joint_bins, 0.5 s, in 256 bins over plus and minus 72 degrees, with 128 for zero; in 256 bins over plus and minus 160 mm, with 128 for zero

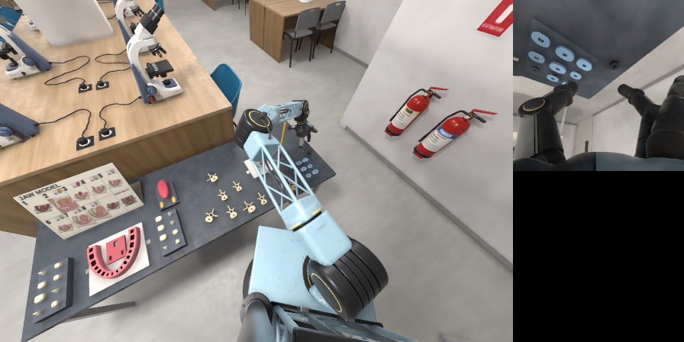R joints -42 81 -64 79 51 61 -3, 823 11 137, -7 -37 -93, 95 -30 4, 71, tips 0 -48 176, 30 124 157, 0 46 178, -30 121 160. Torso joints 580. Camera 9 215 998, 54 9 -84, 16 -99 0

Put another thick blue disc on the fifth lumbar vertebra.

120 124 137 164 134 92 88 120 128 128 128 128 128 128 128 128 128 128 128 128 128
